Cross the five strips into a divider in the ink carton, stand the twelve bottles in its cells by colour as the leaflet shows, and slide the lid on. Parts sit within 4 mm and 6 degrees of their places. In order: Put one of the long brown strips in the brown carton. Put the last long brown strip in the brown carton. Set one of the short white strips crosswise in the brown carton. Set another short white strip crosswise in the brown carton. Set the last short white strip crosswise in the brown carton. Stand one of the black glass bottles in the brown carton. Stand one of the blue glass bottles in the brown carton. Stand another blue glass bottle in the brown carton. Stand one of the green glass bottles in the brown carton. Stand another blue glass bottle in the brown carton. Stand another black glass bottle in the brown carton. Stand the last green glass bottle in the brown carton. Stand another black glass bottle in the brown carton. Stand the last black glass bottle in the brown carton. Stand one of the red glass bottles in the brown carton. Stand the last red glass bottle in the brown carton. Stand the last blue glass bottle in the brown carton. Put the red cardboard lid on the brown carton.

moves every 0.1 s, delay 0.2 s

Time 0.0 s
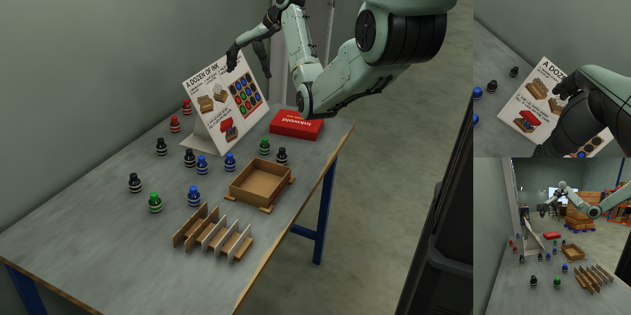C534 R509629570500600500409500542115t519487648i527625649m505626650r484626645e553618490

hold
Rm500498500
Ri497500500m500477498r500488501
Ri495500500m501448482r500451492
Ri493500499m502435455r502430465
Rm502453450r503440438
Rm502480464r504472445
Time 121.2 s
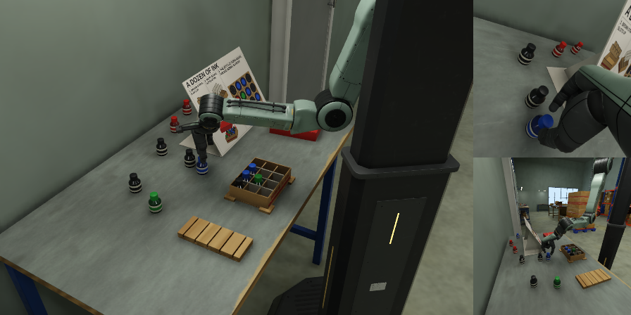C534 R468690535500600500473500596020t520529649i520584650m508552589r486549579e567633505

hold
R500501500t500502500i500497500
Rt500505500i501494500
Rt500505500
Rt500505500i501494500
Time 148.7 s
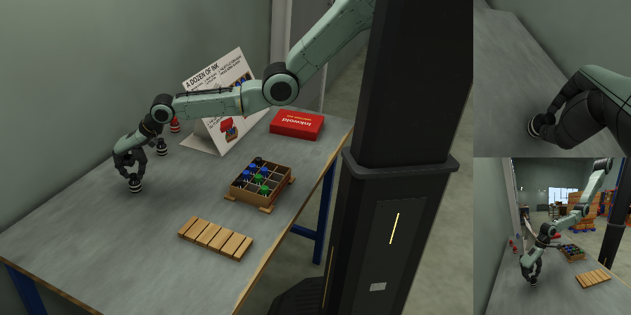C534 R415692511500600500401500512010t519535649i521576650m508552589r486548579e529614508

Rt502516495i502486495m501500496r500500496
R501498500t502515496m500500496
R505493500t502516496i502485496m500500496r500500497
R511488501t502515496i502485496m500500496r500500497
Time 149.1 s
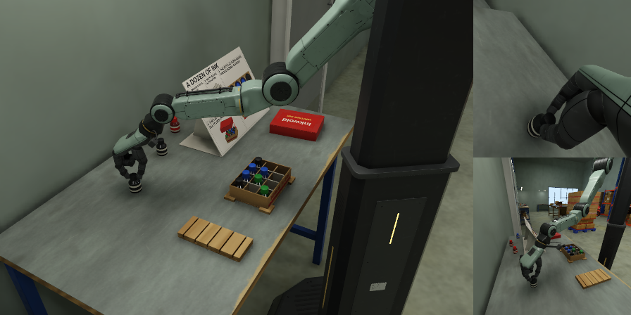C534 R415692511500600500401500512008t519536648i521574650m508552587r486548577e529614508

R521487503500503501500m500500496r500500497
R531488505500505500500m500500496r500501497
R539489505500508499500m500500496r500501497
R542489506500512500500
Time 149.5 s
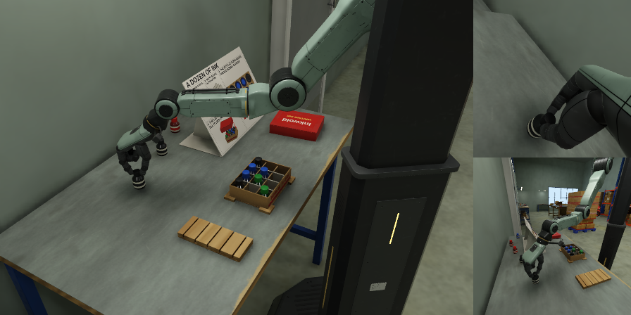C534 R420688511499600500401499513007t519537648i521574650m508553582r487548573e537619508

R545490506500515500500m500501497r500501497
R549490507500516499500
R552489508500517498500
R553489508500518499500m500501499r500502499
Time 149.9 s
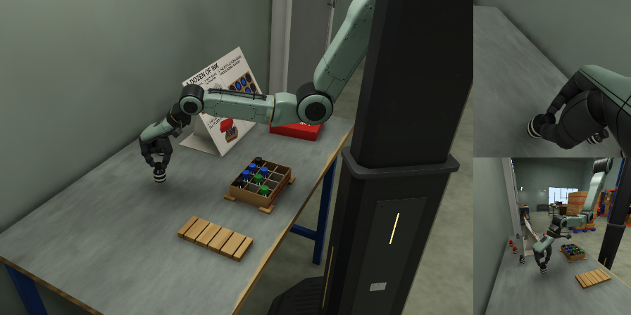C534 R438683514498600500405499530008t519537648i521574650m508553578r486549570e556630506

R553489507500518499500
R553489507500518498500
R552489508501518498500
R552490508501518499500
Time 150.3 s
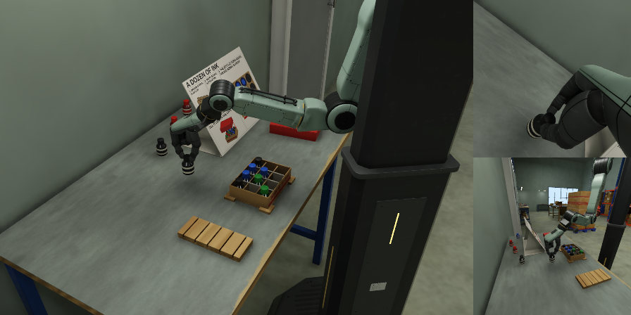C534 R462677517498600499416499554008t519537648i521574650m508554576r486552568e576635505

R553489508500518499500
R553489507500518498500
R552489507500518498500
R553490508500518499500
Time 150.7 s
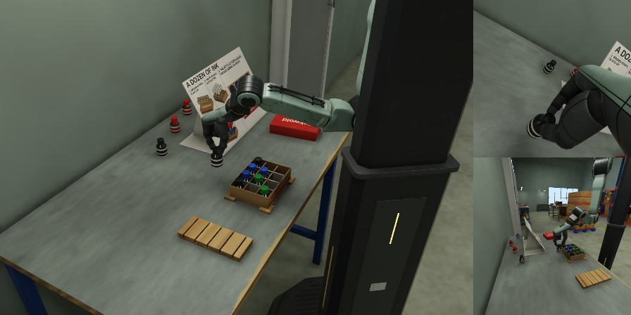C534 R485672520498600500434499575008t519537648i521574650m508554576r486552568e593637505

R553493508500517499500
R552497508500517498500
R546504507500514498500
R535513505500509499500
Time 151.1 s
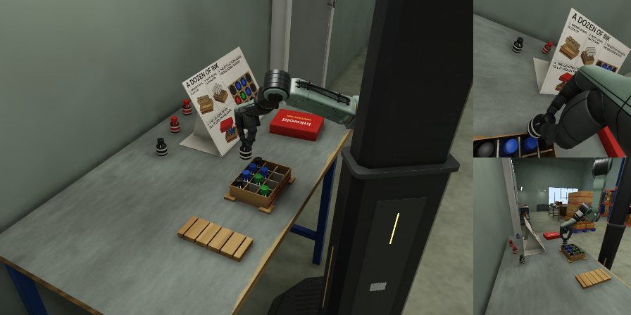C534 R509668523498600500457499590008t519537648i521574650m508554576r486552568e609636506

R523519503500506499500
R512521502
R504517501
R501508500
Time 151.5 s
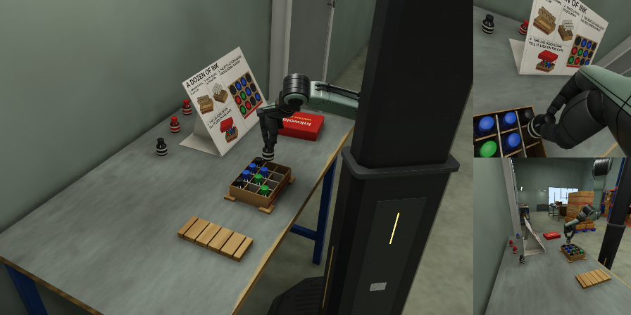C534 R525672526499600500471500596008t519537648i521574650m508554576r486552568e622633508

hold
R500500500
hold
R500501500501500500500
R500504498502500501500
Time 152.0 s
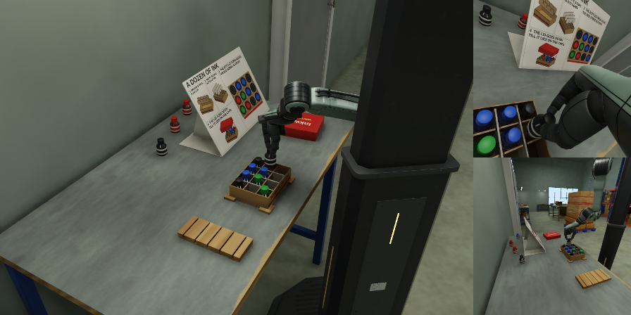C534 R526677526499600500472500596008t519537648i521574650m508554576r486552568e624632509

R500508498502500501500t503515496
R501510499
R501510500
R500512500
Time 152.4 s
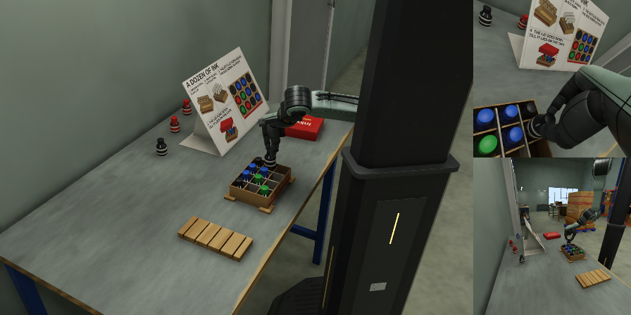C534 R526679525499600502472497596008t520537648i521574650m508554576r486552568e624632510

R500513500
R500514500
R500514500
R500513500
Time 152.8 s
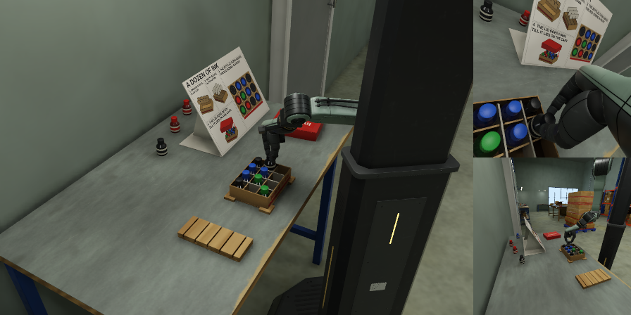C534 R526684525499600502472497596008t520537648i521574650m508554576r486552568e625632510

R500510500
R500505500
hold
hold
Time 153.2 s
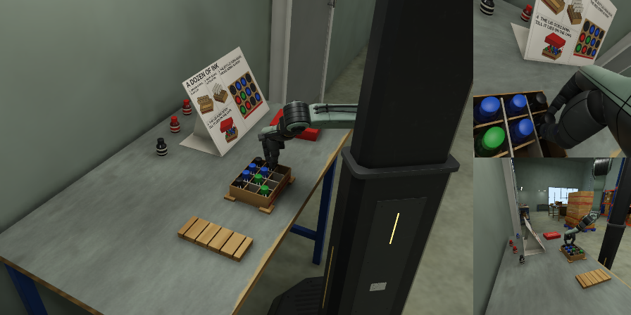C534 R526690525499600502472497596008t520537648i521574650m508554576r486552568e625632510

R500500500t501508498i501492497
R500501500t500501500i500499500
Rt500499500i500501500
hold
Rt500499500i500500499
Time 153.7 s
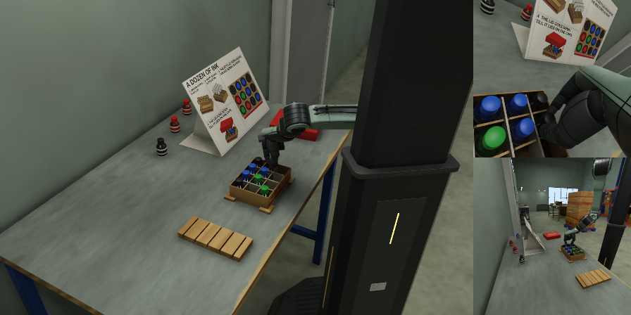C534 R526691526499600502472497596010t520536649i521575651m508554576r486552568e625632510

Rt500499500i500501500
Rt500495500i499504500
R500498500t500492500i499509500m500498504r500498505
R498491500t500494500i499507500m500499504r500499506
R493485501t500498500m500500507r500499506
R481484504t500501500i500500499m500500504r500499506
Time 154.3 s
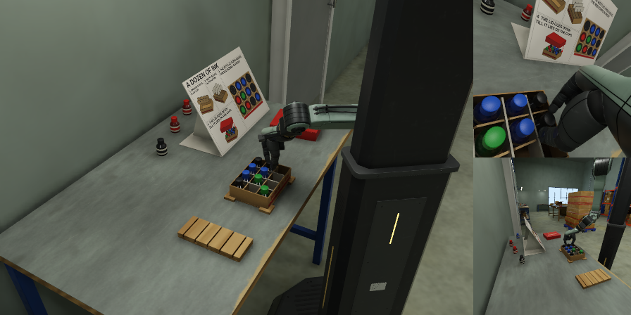C534 R526690525499600502472497596019t520529649i520582650m508553578r487551570e625632510

R469485507500498500500i500499500m500497506r500498505
R458485510500496500500i500499500m500498505r500498505
R451486511500495500500m500500506
R449486512500494500500
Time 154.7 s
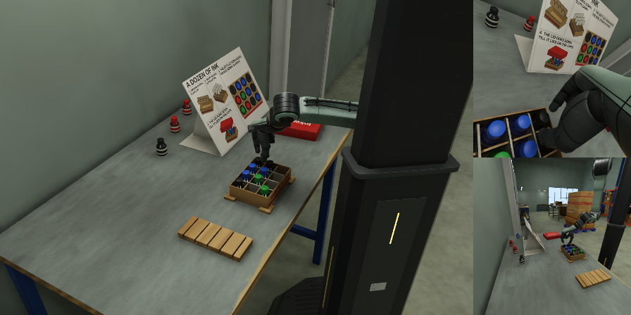C534 R516683528498600502470498595020t520529649i520584650m508551585r487549578e617634507

R449487512500494500500
R448489512500494500500
R447492512500493500500
R447495512500493501500
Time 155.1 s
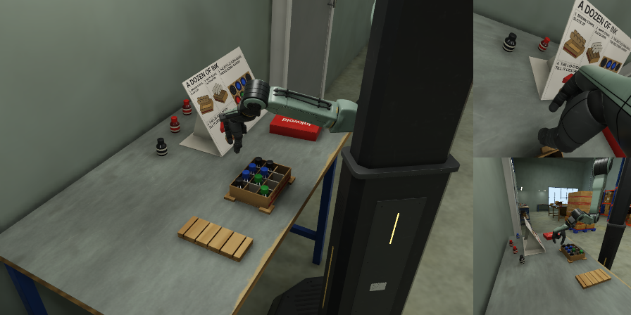C534 R493677533499600501462499592020t520529649i520584650m508552589r487548580e597637505

R447498512500494501500
R447502512500494500500
R448505513500493501500
R449508515500493501500
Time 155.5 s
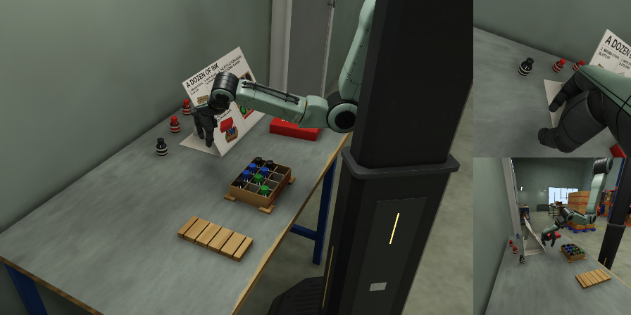C534 R469676539500600500452500588020t520529649i520584650m508552589r487548580e575635506

R451510519500494501500
R453511525500494501500
R458511530500494501500
R464510533500495501500
